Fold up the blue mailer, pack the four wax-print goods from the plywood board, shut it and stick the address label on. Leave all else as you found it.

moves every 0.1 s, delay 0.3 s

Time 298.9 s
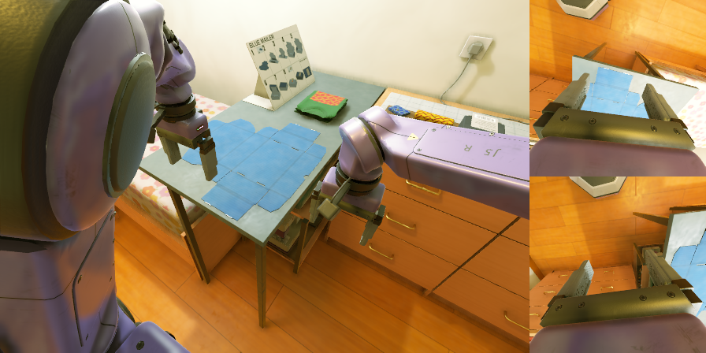C543 R534605327500600500414500551094e580532258 L458588354500600500414500551094e473509275 E530543

hold
R500497500 L500497500
R500490500e500491500 L500490500e500491500
R500482500e500482500 L500482500e500482500
R500476500e500475500 L500476500e500475501
R500477499e500476501 L500477499e500475501
R500484499e500483501 L500484499e500482500
R500492500
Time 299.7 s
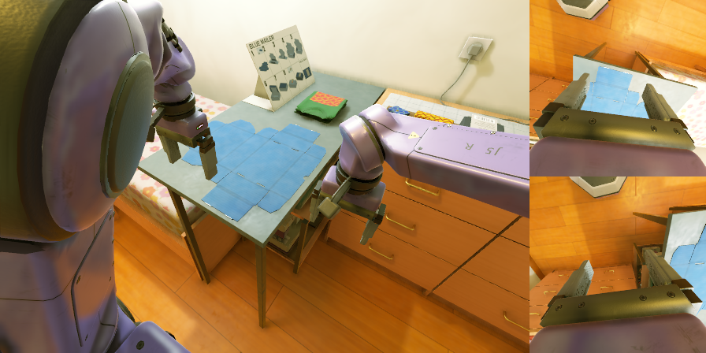C543 R534604327500600500414500551094e579532258 L458587354500600500414500551094e473509275 E530543

hold
hold
hold
hold
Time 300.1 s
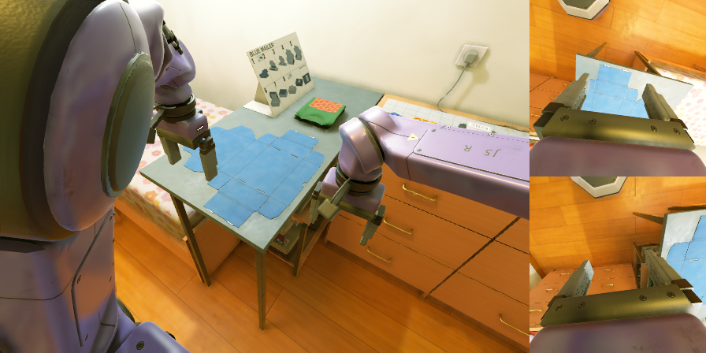C543 R535605327500600500414500551094e580532258 L458588354500600500414500551094e473509275 E530543

B502500498
B509500490
B521500476
L503501503 B535499460
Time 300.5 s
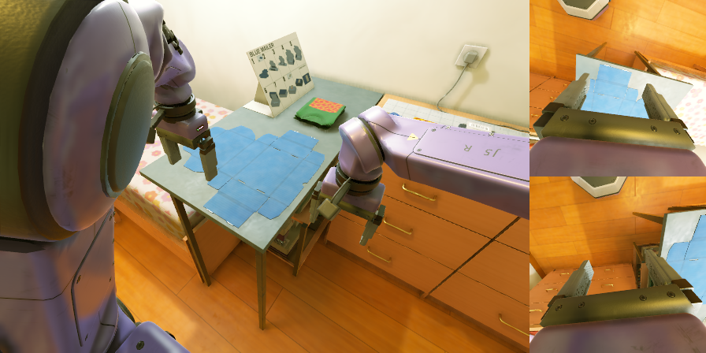C543 R535605327500600500414500551094e580532258 L458588354500600500414500551094e473509275 E530543

R505503503 B546498447
B555497438
L504500502 B560496432
B563496429
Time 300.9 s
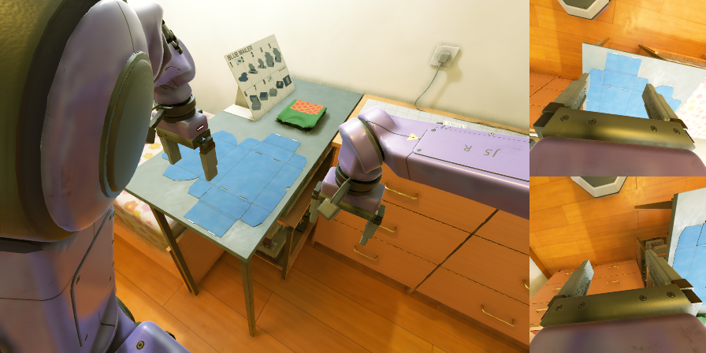C543 R535605327500600500414500551094e580532258 L458588354500600500414500551094e474509276 E530543

B562496431
R501499499 B558496436
B551497443
B542498455
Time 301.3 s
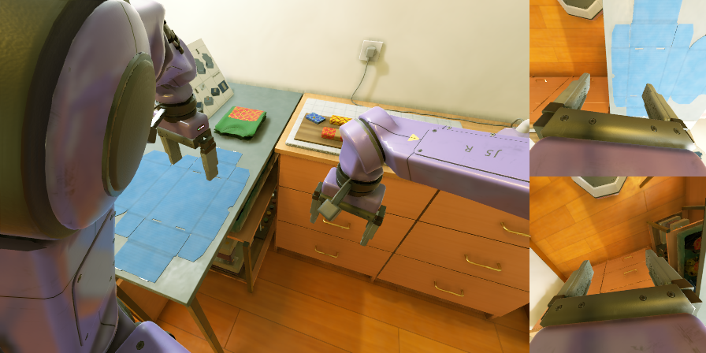C543 R535605327500600500414500551094e577532257 L458588354500600500414500551094e470509272 E530543

R498498497 B530499468
L497499496 B516499482
R496498498 L495499496 B506499496
B508500506
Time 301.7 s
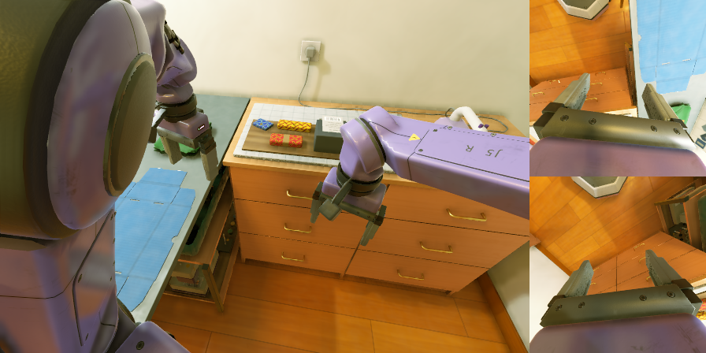C543 R535605326500600500414500551094e578532257 L458588354499600499414500551094e471509273 E530543

R497499499 L497499498 B516500512
B526500517
B535500523
R502502503 L502501503 B544501530
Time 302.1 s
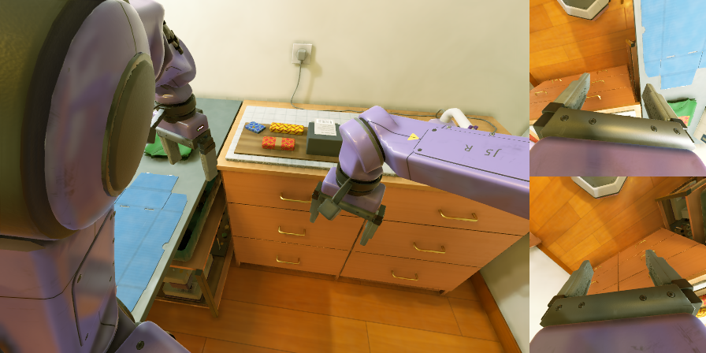C543 R535604327500600501414500551094e580532258 L458588355500600500414500551094e474509276 E530543

B551501535
B557502538
R499500501 L499501501 B561502541
B565503543
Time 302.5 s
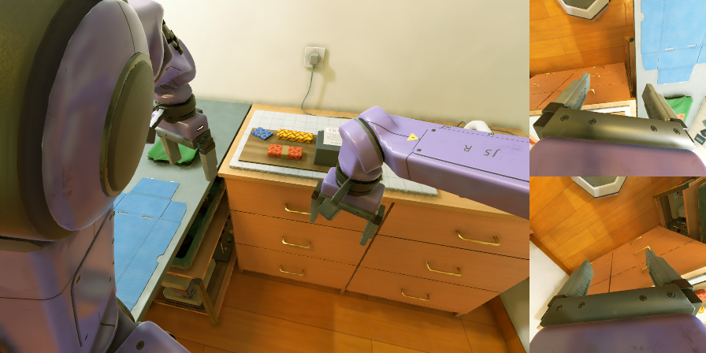C543 R534605327500600500414500551094e579532258 L458588354499600500414500551094e473509276 E530543

B569503545
B570503545
B570503545
B569503545
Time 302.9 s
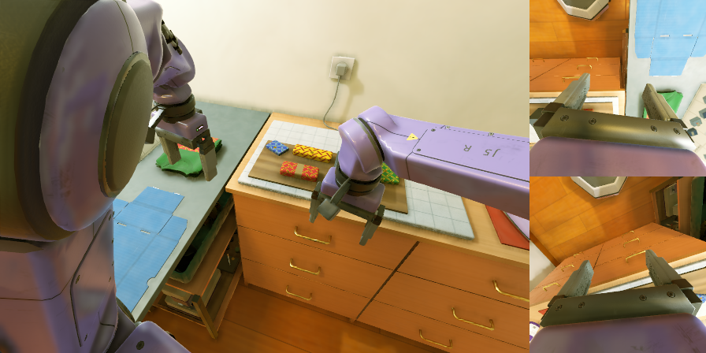C543 R534605327500600500414500551094e578532254 L457588354499600500414500551094e472509273 E530543

B567503543
B563503540
B559502536
B553502532
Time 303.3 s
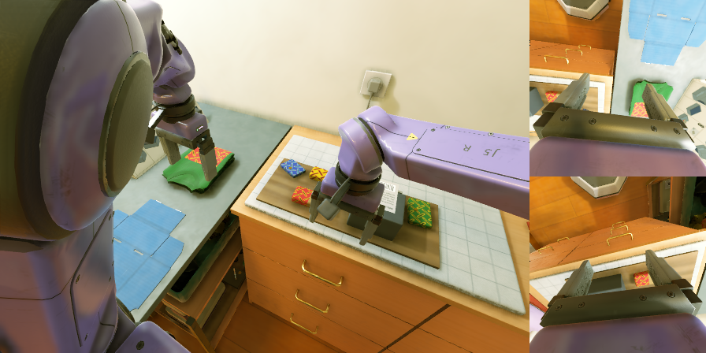C543 R534605327500600500414500551094e579532258 L457588354499600500414500551094e473509275 E530543

B546502529
B538501524
B529501517
R500499498 L500499498 B521501513
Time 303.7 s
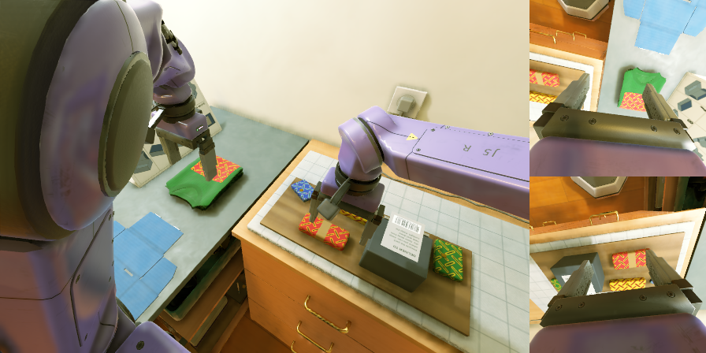C543 R534605327500600500414500551094e578532254 L457588354499600500414500551094e472508273 E530543

B512501507
B504500503
B499500505
B499500513
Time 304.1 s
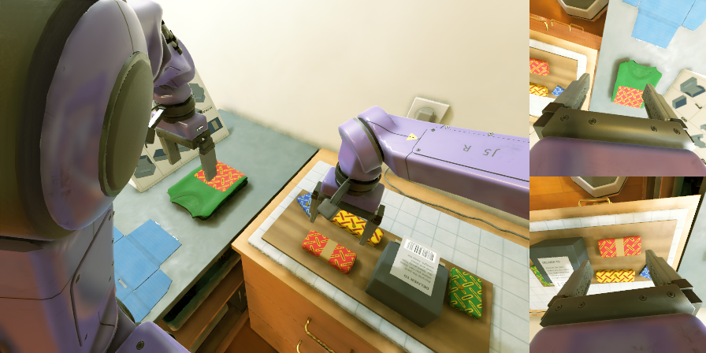C543 R534605327500600500414500551094e579532258 L458588354500600500414500551094e473509275 E530543

B500500521
R499500501 B500500529
B500500535
L499500500 B500500542
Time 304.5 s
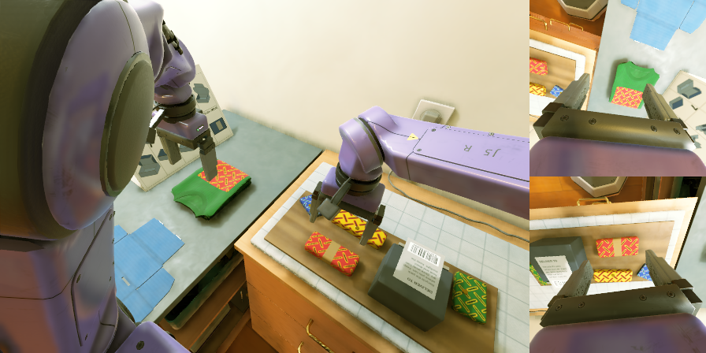C543 R534605327500600500414500551094e580532259 L458588354499600500414500551094e473509276 E530543

B500500548
L498499499 B500500554
R499500500 B500500559
B500500564
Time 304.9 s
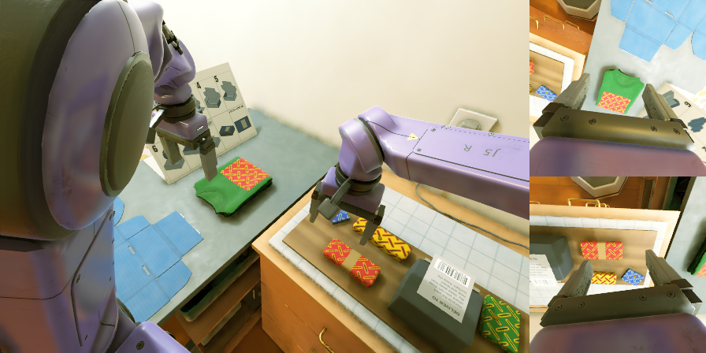C543 R534605327500600500414500551094e579532258 L458588354499600500414500551094e473509275 E530543

B500500569
R499500500 B500501573
B500501576
B500501579
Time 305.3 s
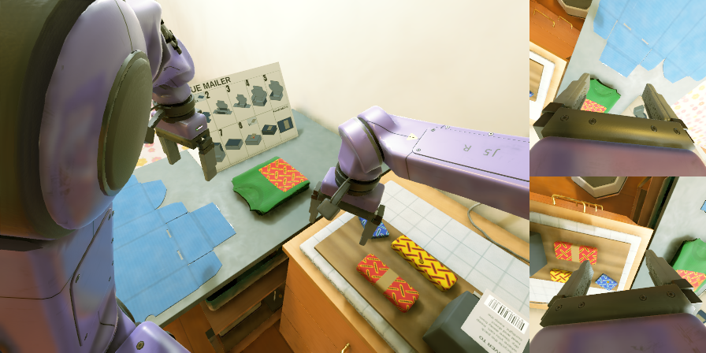C543 R534605327500600500414500551094e580532256 L457588354500600500414500551094e474508276 E530543

B500501582
B500501584
L499500499 B499501584
B499501585
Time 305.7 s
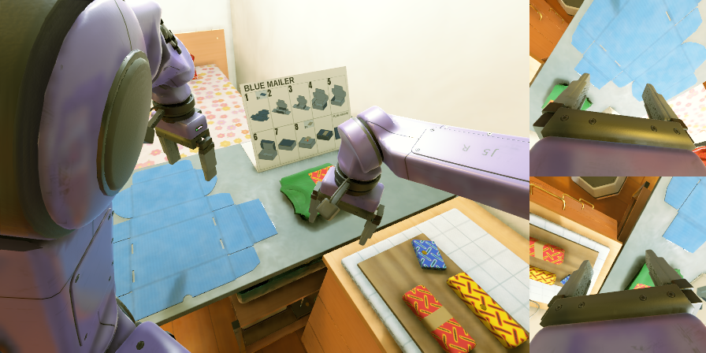C543 R534605327500600500414500551094e579532258 L457588354500600500414500551094e473508275 E530543

B500501585
B500501584
B500501582
B500501580
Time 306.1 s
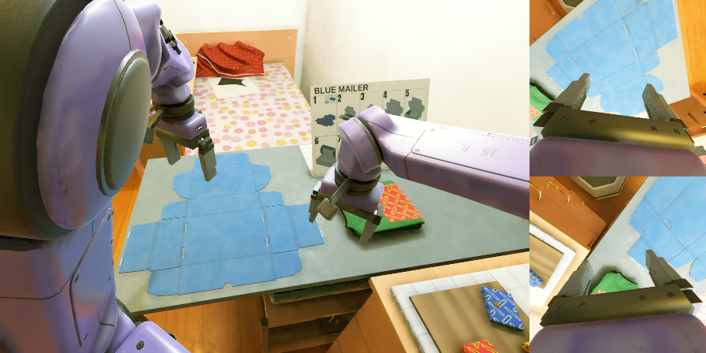C543 R534605327500600500414500551094e579532258 L457588354500600500414500551094e473508275 E530543

B499501578
B499501574
B499501571
B500501566
